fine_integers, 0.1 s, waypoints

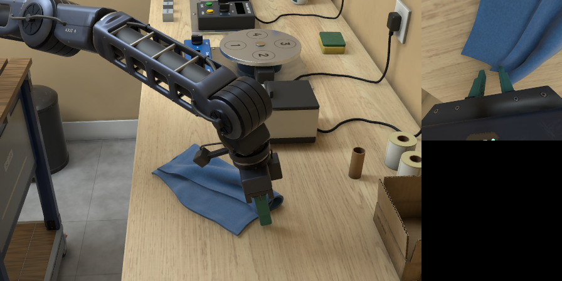R -553 -896 919, 0 -22 -98, 100 0 0, 28. Camera -1291 -765 1574, 83 -4 -56, -5 -100 -1
-55302,-89598,91948,21071,21053,-2287,2834

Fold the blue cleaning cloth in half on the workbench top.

-54803,-89644,91816,21054,21000,-2318,1426
